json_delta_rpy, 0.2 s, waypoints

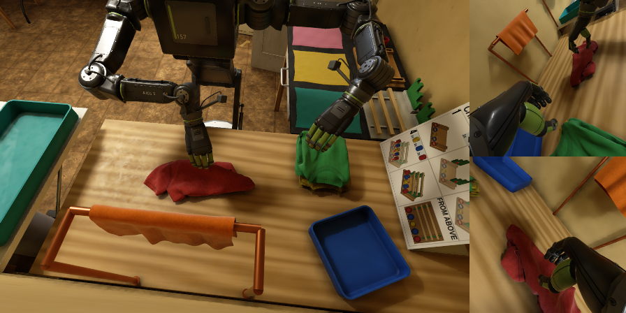R 470 93 120, 1 0 -100, 92 39 1, 35, tips 15 23 124, 21 73 125, 4 75 125, -13 73 121, -28 75 109. L 431 435 233, 8 -7 -99, -72 68 -10, 35, tips 15 -22 124, 21 -72 125, 4 -72 125, -13 -72 122, -28 -75 109. Base. Camera 872 235 812, -51 -6 -86, -12 99 0

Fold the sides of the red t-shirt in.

{"right": {"position": {"x": -6.1, "y": -40.7, "z": -7.1}, "rotation": {"roll": -0.4, "pitch": 0.4, "yaw": -3.5}, "grip": 0.38, "thumb": {"thumb_x": 0.0, "thumb_y": -2.0, "thumb_z": 0.0}, "index": {"index_x": 0.0, "index_y": -1.0, "index_z": 0.0}, "middle": {"middle_x": 0.0, "middle_y": -2.0, "middle_z": 0.0}, "ring": {"ring_x": -0.1, "ring_y": 0.8, "ring_z": 0.0}, "little": {"little_x": 0.1, "little_y": 0.4, "little_z": 0.0}}, "left": {"position": {"x": 5.8, "y": -19.3, "z": -0.4}, "rotation": {"roll": -0.4, "pitch": -0.3, "yaw": -1.5}, "thumb": {"thumb_x": 0.1, "thumb_y": 0.2, "thumb_z": 0.0}, "index": {"index_x": 0.0, "index_y": -0.1, "index_z": 0.0}, "middle": {"middle_x": 0.1, "middle_y": 0.8, "middle_z": -0.1}, "little": {"little_x": 0.1, "little_y": -0.2, "little_z": 0.0}}, "base": {"forward": -0.1, "left": 0.1, "turn_left": 0.0}}
